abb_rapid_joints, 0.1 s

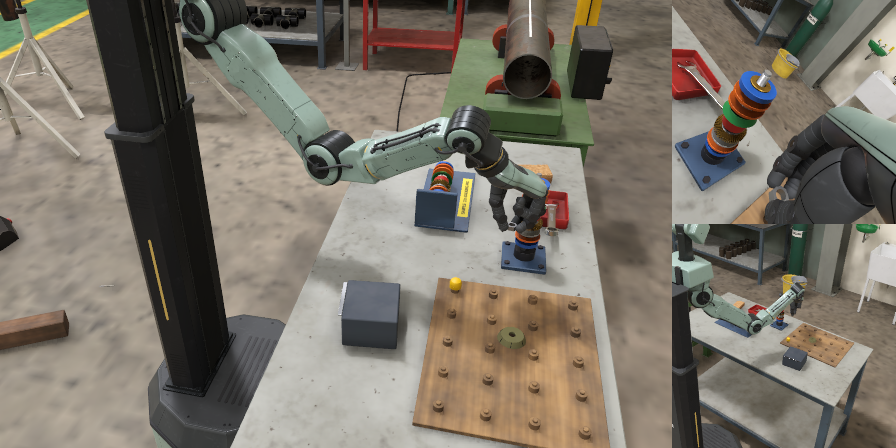R joints 22 44 78 25 -93 -36, 762 -166 169, 0 0 -100, 93 38 0, 11, tips 20 40 148, 31 70 150, 8 71 150, -14 52 68. Torso joints 672. Base. Camera 674 -1280 894, -21 80 -56, 97 24 -2
MoveAbsJ [21.8,43.9,78.0,24.8,-92.9,-36.4], vmax, fine, tool0;
g_MoveTo 11.1;
Set_thumb [19.7,40.3,148.2];
Set_index [31.4,70.2,150.0];
Set_middle [8.3,70.9,150.0];
Set_ring [-13.6,51.9,68.0];
Set_torso [671.5];
Set_base [0.0,0.0,0.0];

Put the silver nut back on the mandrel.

MoveAbsJ [21.5,48.6,74.2,28.8,-97.5,-42.5], vmax, fine, tool0;
g_MoveTo 0.0;
Set_thumb [19.8,48.6,145.8];
Set_index [30.5,66.7,149.0];
Set_middle [8.2,66.0,147.9];
Set_ring [-13.6,51.7,67.2];
